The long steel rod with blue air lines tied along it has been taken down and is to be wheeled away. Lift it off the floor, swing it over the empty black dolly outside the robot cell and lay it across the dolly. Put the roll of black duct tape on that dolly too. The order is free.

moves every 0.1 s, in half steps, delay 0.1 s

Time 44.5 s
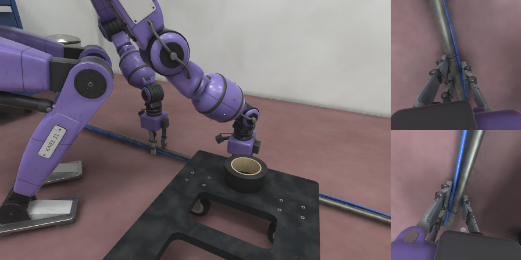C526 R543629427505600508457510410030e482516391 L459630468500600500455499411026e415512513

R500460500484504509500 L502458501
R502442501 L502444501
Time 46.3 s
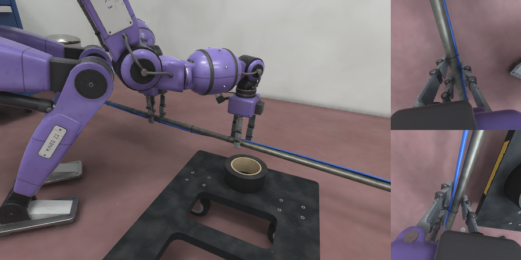C526 R539592426500600501450501413030e464525386 L458592472499600500448500415025e412493532

R468400453498526499500e487514440 L502408507500518500500
R463412436497528501500e480512444 L505416498500520500500
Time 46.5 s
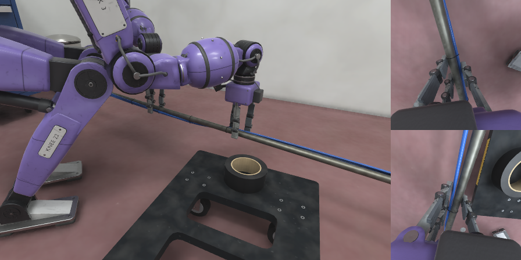C526 R535581423501600501445501416030e461526382 L458582474500600500443500418025e412486537

R460422426499528502500e465512460 L508428490498522499500
R461436414500530500500e458512464 L513444477498522499500
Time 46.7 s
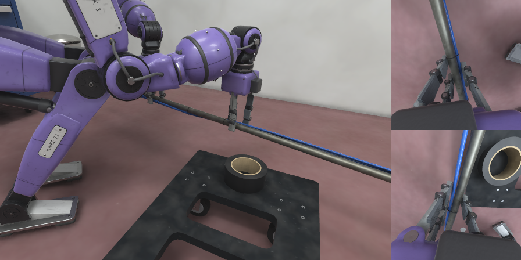C526 R530570414500600501436501423030e457529373 L459570474499600501434500425025e416479540

R464452404498530499500e459510455 L519460464499522497500
R467470395497528501500e471504413 L521478448499520497500
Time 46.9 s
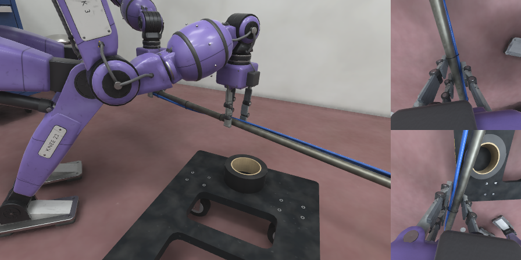C526 R526564404501600501429501430030e452530368 L460565471499600501427500432025e420480539

R469482389497526501500e478498390 L522492438499518497500
R474496389497524501500e465496407 L523506430498516499500
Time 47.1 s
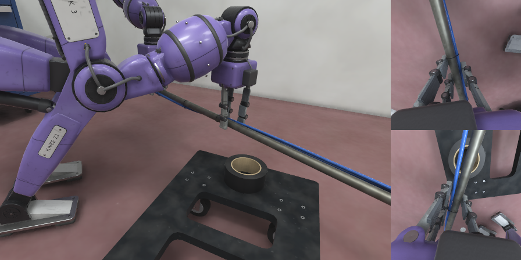C526 R522562393500600501423501436030e449530356 L463563465499600501421500438025e425485535

R477506392496522501500e455496435 L522516425496514499500
R483518394496518501500e455494448 L520528420496510499500
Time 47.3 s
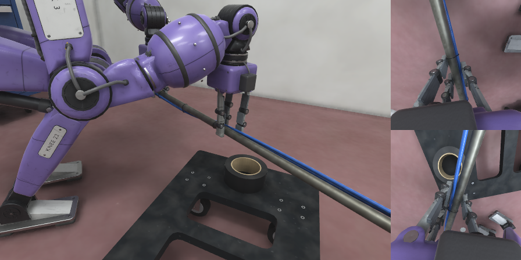C526 R519563384500600502419501441030e446529352 L465563459499600501418500443025e428488533

R488526396498516499500e455492452 L518536415497508497500
R490536397498514499500e461488450 L518544413497506497500
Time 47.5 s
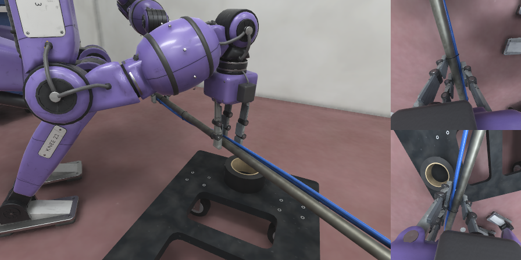C526 R517566373500600501416501445030e441529346 L467566451499600501415499448025e433494526

R493542400497512501500e469484444 L516548412497504497500
R496548403496510501500e478482450 L514554414497502497500
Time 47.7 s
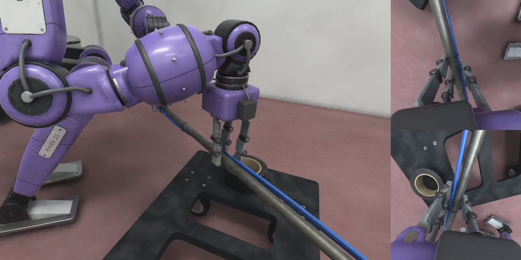C526 R516572359500600501414501449030e435526337 L469573439499600501412500452025e439504514

R500550411e482486462 L511558417
R504550423e489490473 L507558426
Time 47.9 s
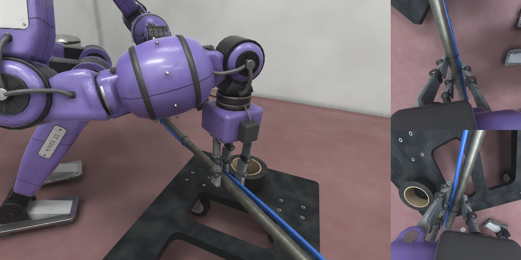C526 R516577351499600501413500450030e434525334 L470578432499600502412500453025e441507510

R503548437e493494485 L503556439496496499500
R503544456e496496492 L500550460
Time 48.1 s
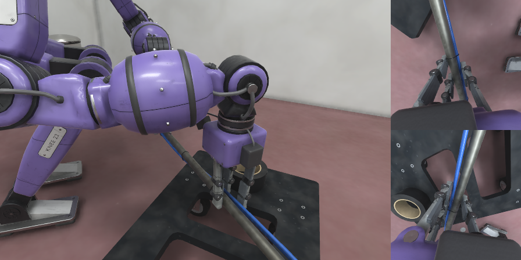C526 R516584343499600501413500451030e433524331 L471584424499600502412500453025e443511501

R501540475e499498496 L500546477
R500532487e501502504 L500538489
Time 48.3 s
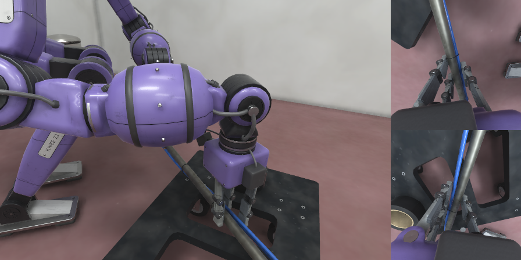C526 R517591338499600501413500450030e433523330 L471592419499600502412500453025e442515495

R500520494e499504508 L499526496
R499506496e498502506 L498512499
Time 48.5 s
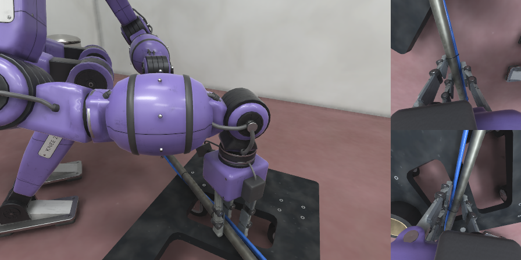C526 R517595337499600501413500450030e434524330 L471595418499600501412500453025e442516494

Re496500501
hold
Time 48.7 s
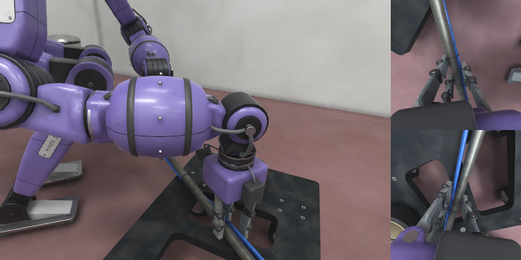C526 R517595337500600500413500450030e433524331 L471596418499600501412500453025e442516494

hold
R499510497499504502540 L499508502498496499540
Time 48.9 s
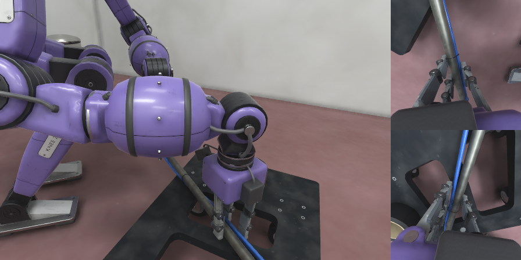C526 R517595337501600500413501450030e433524330 L471596418500600501412500453025e442516494

R499510497499504502540 L497508501498496499540
R499508497499504502540 L499510502498496499540
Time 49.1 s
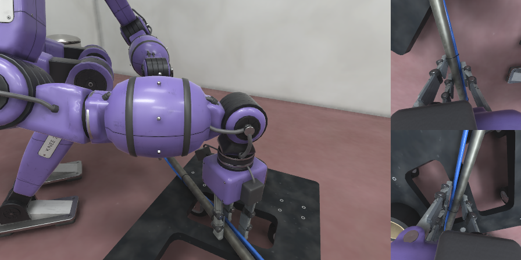C526 R517596337501600500413501450030e433524330 L471595417499600501412500453025e442516494

R496508499499504502540 L497510503498496499540
R496508499499504502540 L499510504498498499540
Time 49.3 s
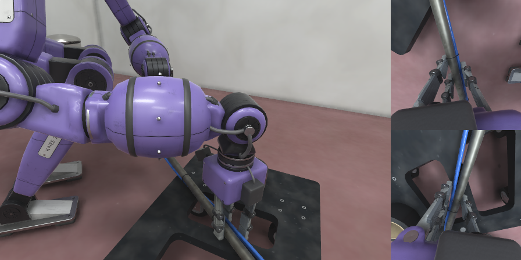C526 R517596336501600500413501450031e433524330 L471596417500600501412500453025e442516494

R498506499499502502531 L499504502498498499540
L500498500500498500527
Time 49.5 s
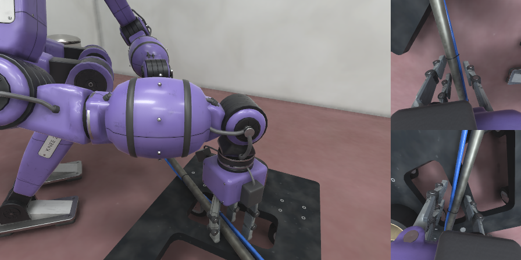C526 R517596336501600500413500451061e433524331 L471597418500600500412500452047e441516494

hold
hold
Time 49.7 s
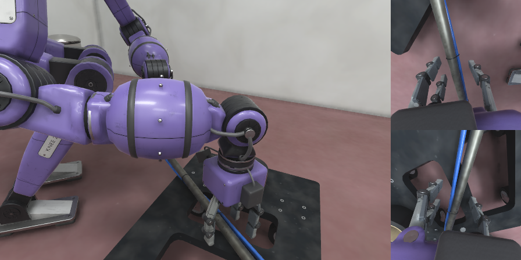C526 R517597336500600500412500452074e434524331 L471597418500600500412500452065e441516494

hold
hold
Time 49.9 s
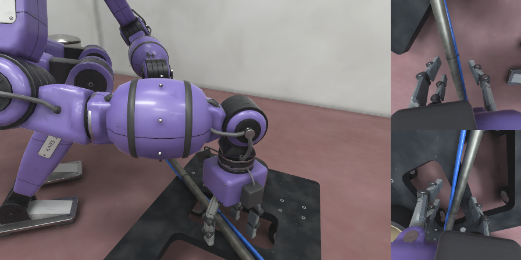C526 R517597336500600500412500452074e434524331 L471597418500600500413500452069e441516494

hold
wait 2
R497496501 L500498500
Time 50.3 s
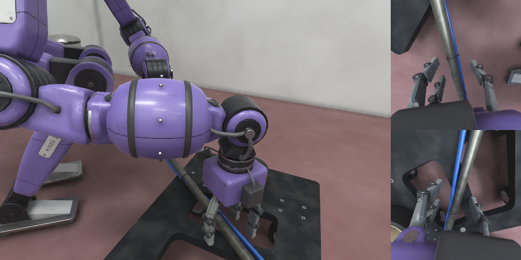C526 R517597336500600500412500452074e434524331 L471597418500600500413500451074e441516494

R498478499 L500480500
R499458497 L500458500
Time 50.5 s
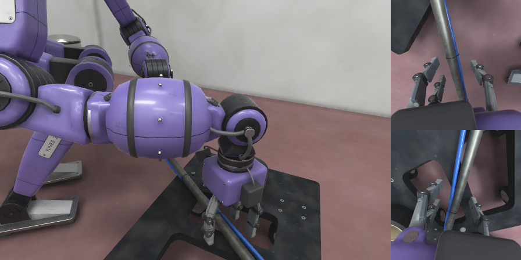C526 R517596336500600500412500452074e433524331 L471596418500600500413500451074e441516494

R500438500 L499438502
R497426501 L499426502e519482519
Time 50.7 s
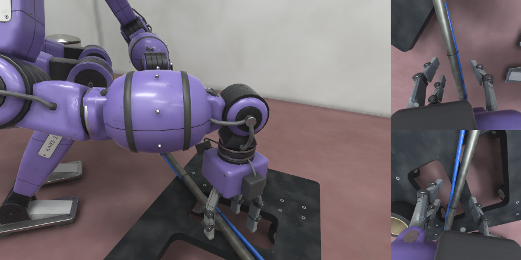C526 R517590336500600500412500452074e433523330 L471590418500600500413500451074e442515495

R497414501 L497416501
R492410504 L492412504
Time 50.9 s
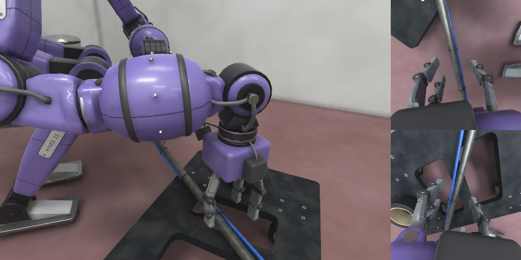C526 R516579336501600500412500452074e432522327 L471579418500600500413500451074e444512498

R483416507 L484416509
R471428509 L476426515
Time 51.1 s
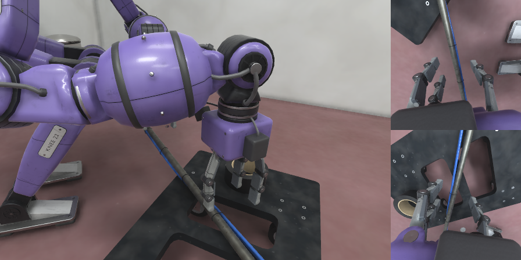C526 R515571337501600500412501452074e432522327 L469572419500600500413500451074e445512499

R468444512e485488478 L471444515
R470462513e486482467 L474462514
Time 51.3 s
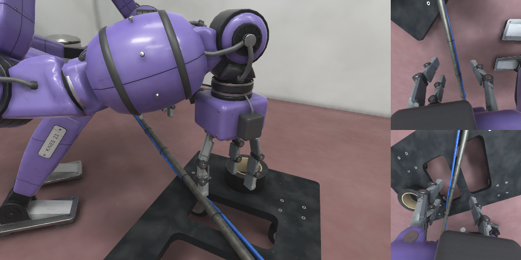C526 R512564338501600500412501452074e431521325 L467564420500600500413500451074e445510501

R482480508e494488476 L483482511
R495494502
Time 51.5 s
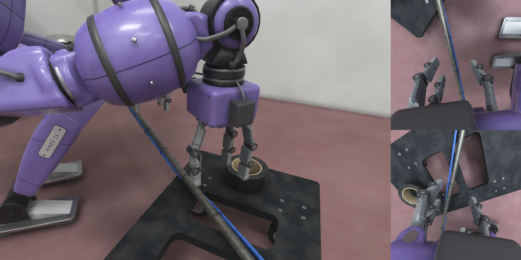C526 R509560339501600499412500452074e429519322 L464561422500600500413500451074e444510503

hold
hold
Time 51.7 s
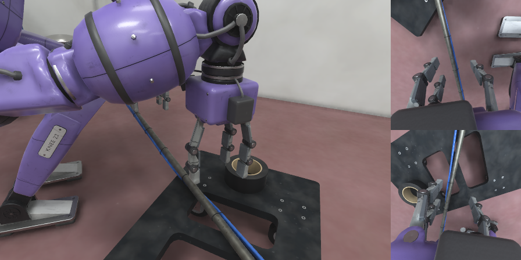C526 R509560340500600500412500452074e429519321 L464561422500600500413500451074e444510503

hold
hold
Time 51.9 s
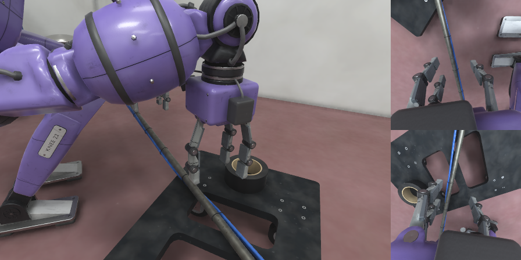C526 R508560339500600500412500452074e429519321 L464561422500600500413500451074e444510503

hold
hold
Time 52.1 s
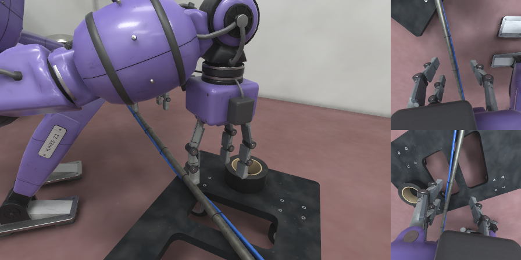C526 R509560339500600500412500452074e429519321 L464561422500600500413500451074e444510503

hold
hold
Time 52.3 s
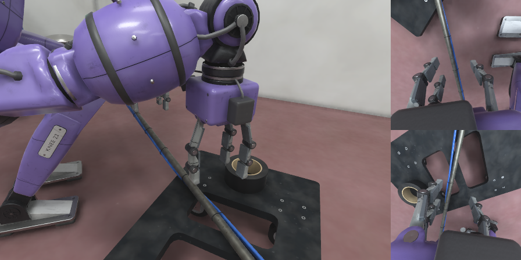C526 R509560339500600500412500452074e429519321 L464561422500600500413500451074e444510503

hold
hold
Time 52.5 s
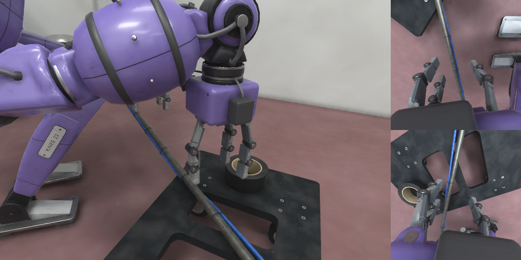C526 R509560339500600500412500452074e429519321 L464561422500600500413500451074e444510503

done
